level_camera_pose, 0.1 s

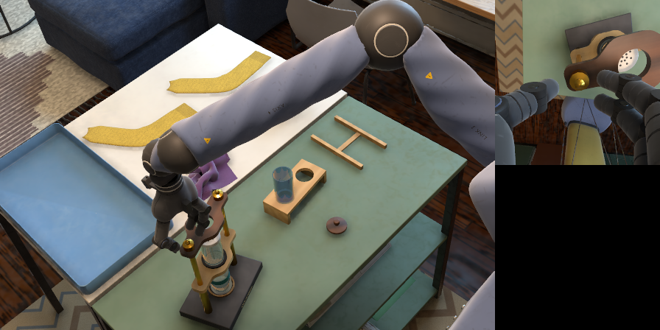R -284 1214 913, -1 100 0, 66 0 76, 41, tips 0 -33 177, 15 31 178, -15 31 178. Camera 1576, -8 73 67, 99 11 0
R429803478499600500566500576041t500500500i500500500m500500500

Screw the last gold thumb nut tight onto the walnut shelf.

R429804478499600500546501589042i500501500
